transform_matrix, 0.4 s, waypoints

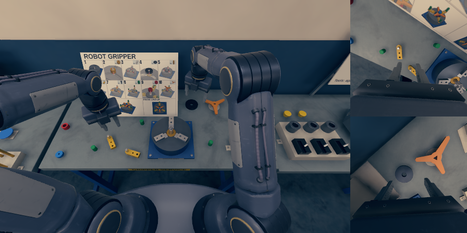R 571 -102 81, -1 0 -100, -51 -86 1, 84. L 368 247 134, 1 -1 -100, 41 -91 1, 38. Base. Head 0 54. Camera 46 1 646, 58 0 -81, 0 -100 0
right matrix: 0.863 -0.505 -0.010 0.571 -0.505 -0.863 -0.005 -0.102 -0.006 0.009 -1.000 0.081; gripper: 0.084
left matrix: 0.912 0.409 0.005 0.368 0.409 -0.912 -0.005 0.247 0.003 0.007 -1.000 0.134; gripper: 0.038
base: 0.000 0.000 0.000
head: -0.002 0.950

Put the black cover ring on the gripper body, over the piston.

right matrix: 0.863 -0.506 -0.003 0.583 -0.506 -0.863 -0.003 -0.091 -0.001 0.004 -1.000 0.061
left matrix: 0.863 0.505 0.004 0.351 0.505 -0.863 -0.004 0.308 0.002 0.006 -1.000 0.125
